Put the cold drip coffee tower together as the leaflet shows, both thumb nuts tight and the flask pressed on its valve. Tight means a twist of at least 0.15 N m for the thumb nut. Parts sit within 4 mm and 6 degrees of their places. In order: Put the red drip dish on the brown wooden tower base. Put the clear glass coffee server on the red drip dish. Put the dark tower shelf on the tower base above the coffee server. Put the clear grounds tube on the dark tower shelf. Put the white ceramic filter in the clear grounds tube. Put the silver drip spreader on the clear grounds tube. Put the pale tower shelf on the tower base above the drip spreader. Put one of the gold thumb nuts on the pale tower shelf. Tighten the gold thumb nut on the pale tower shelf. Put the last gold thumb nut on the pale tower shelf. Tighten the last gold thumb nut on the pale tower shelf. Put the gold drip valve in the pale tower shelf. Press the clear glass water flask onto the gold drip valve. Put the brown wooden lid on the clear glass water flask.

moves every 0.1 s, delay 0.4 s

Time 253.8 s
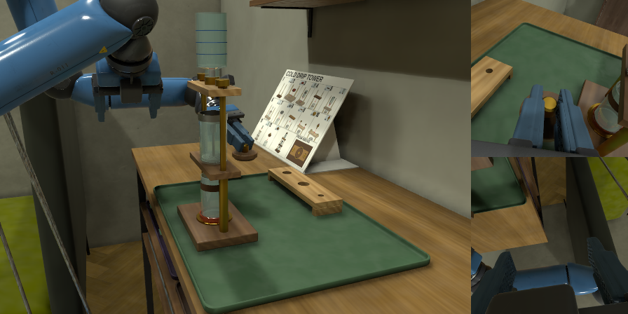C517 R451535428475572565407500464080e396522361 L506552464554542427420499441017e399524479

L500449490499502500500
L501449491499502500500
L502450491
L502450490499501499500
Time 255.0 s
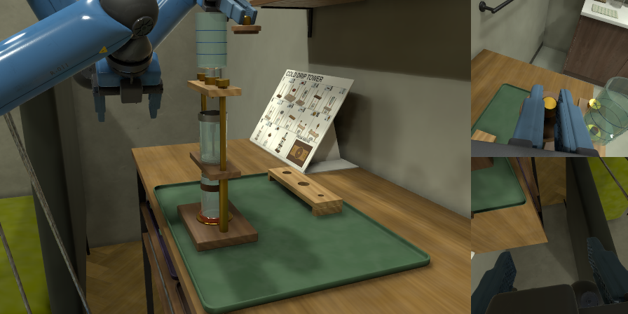C517 R451535428475572565407500464080e396522361 L504485449548541422415500447017e419517482

L475505478500511501500
L485513488501509500500
L494510495500505500500
L498504500500502500500
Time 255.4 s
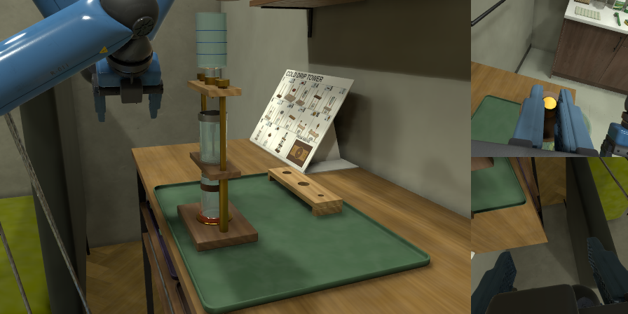C517 R450535428475572565407500464080e396522361 L494478437539541418410500457017e422516478

L500501501
hold
hold
hold
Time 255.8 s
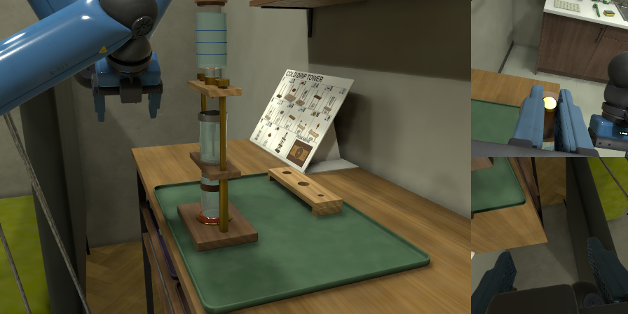C517 R450535428475572565407500464080e396522361 L489481434532542415406500465017e419518477

L499499500
hold
L500499500
hold
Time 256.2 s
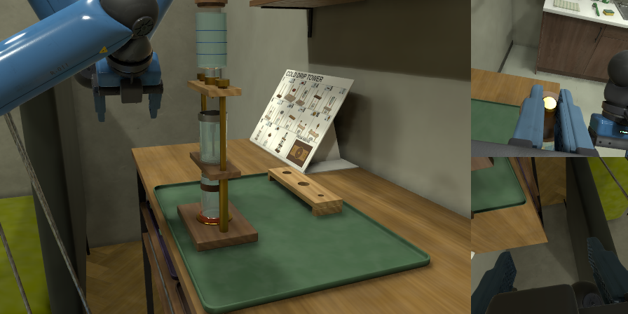C517 R450535428475572565407500464080e396522361 L490481434532542415406500465017e420518477

hold
hold
L500501499
L500503500
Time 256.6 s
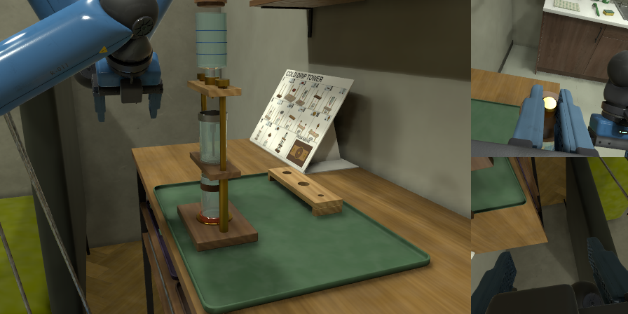C517 R451535428475572565407500464080e396522361 L490481434532542415406500465017e420518477

L500504500
L500504500
L500504500
L500504500
L500504500
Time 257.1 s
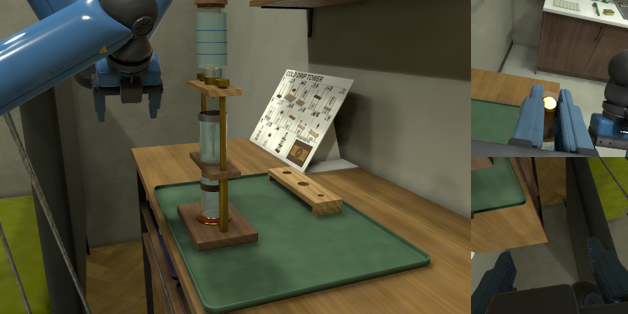C517 R450535428475572565407500464080e396522361 L490482434532542415406500465017e419518477

L500504500
L499503500
hold
L500500500
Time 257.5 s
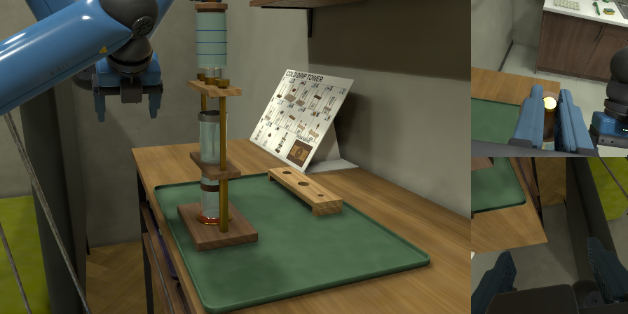C517 R450535428475572565407500464080e396522361 L490484434532542415406500465017e417519477

hold
hold
L500500500500500500522
hold
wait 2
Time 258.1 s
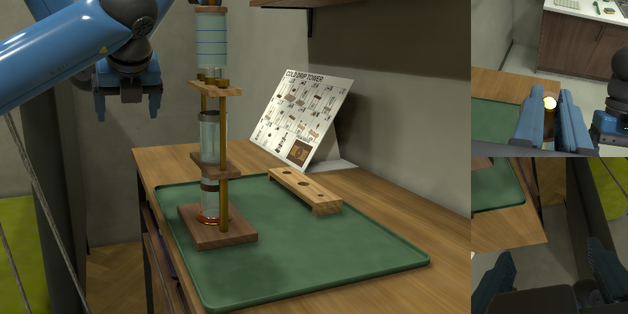C517 R451535428475572565407500464080e396522361 L490485434532542415406500465017e417519477

hold
hold
R500503497499500500490 L498498505
R500510491498501499500 L495495513
R500518483496502498500 L493493520
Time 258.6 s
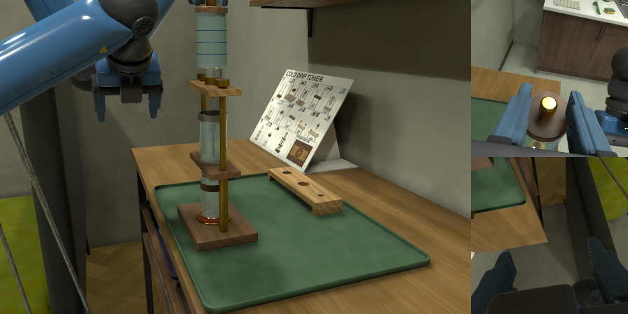C517 R450535428475572565407500464080e396522361 L490485434532542415406500465039e417519477

R500525476494502498500 L491491524
R498528471493502498500 L490492526500499500500
R497529469492502497500 L490496527500497500500
R496526472492501497500 L489505528500494500532
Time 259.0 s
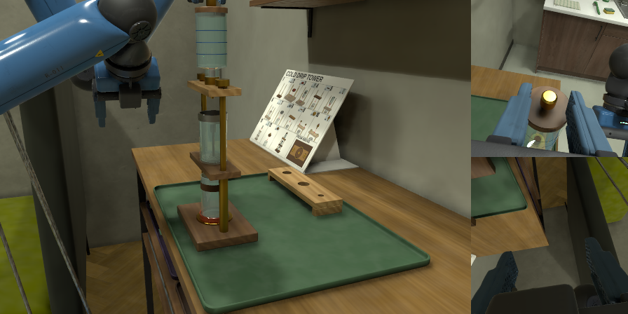C517 R451540424477574563406500466070e392520361 L488484439532542415406500465039e417519479

R496520478492501498500 L487518530500492501500
R497512486494500498500 L485528530501491501500
L486535530504489502500
R499501499 L488538530506487504500
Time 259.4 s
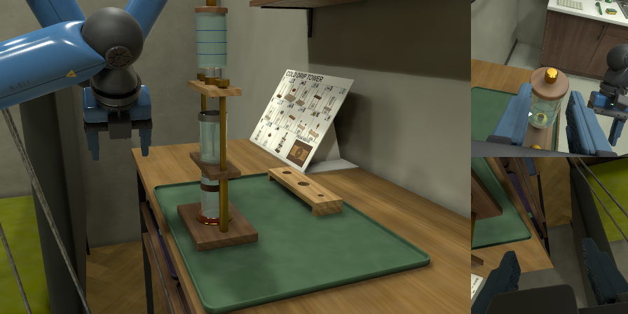C517 R450553410482582554405500468070e383517365 L482484453538542417409500458039e413520483

L490540529509484506500
L491542527511482508500
L492543526512482510500
L492541527512483512500
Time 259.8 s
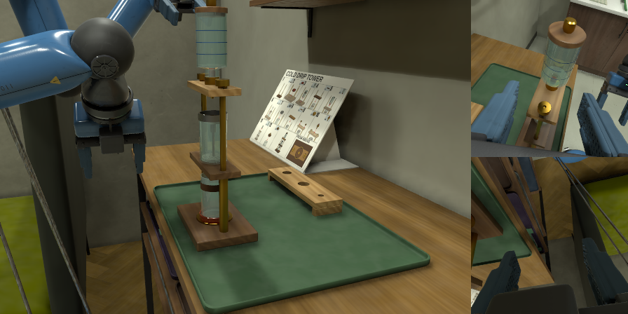C517 R449555407483584551405500468070e381516365 L476500467550549428418499442071e397524480

L491539527511486512500
L491533524508490510500
L492524518506495507500
L495514512504498504500
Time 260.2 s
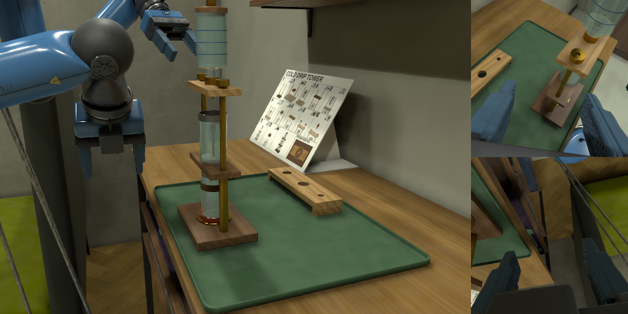C517 R449555407483584551405500468070e381516365 L472518478557568453437499423071e385525473

L498506505
hold
hold
hold
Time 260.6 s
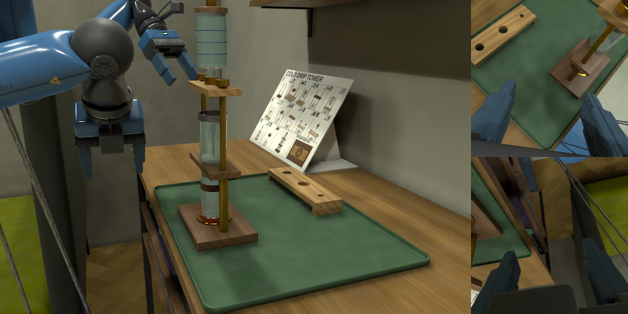C517 R449555407483584551405500468070e381516365 L469527485553575462442500418071e381525471

hold
hold
hold
hold
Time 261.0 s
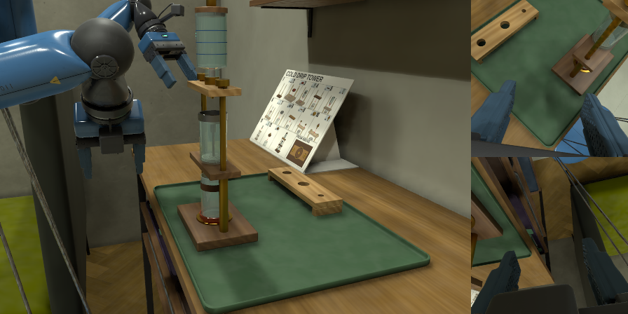C517 R449555407483584551405500468070e381516365 L469527485553576462442500418071e381525471

hold
hold
hold
hold
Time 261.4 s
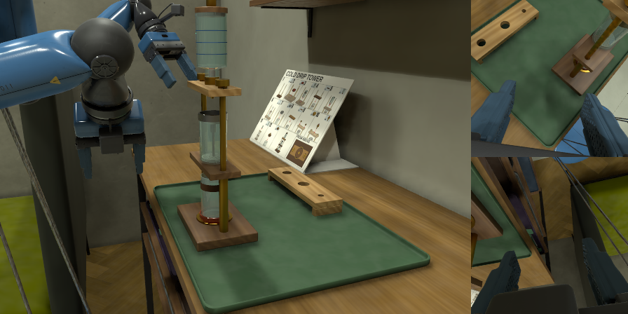C517 R449555407483584551405500468070e381516365 L469527485553576462442500418071e381525471

hold
hold
hold
hold
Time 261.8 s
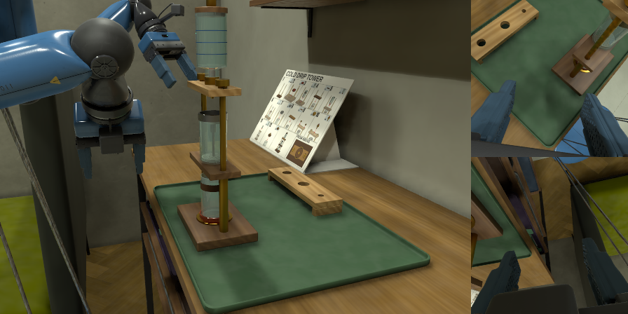C517 R449555407483584551405500468070e381516365 L469527485553576462442500418071e381525471

done
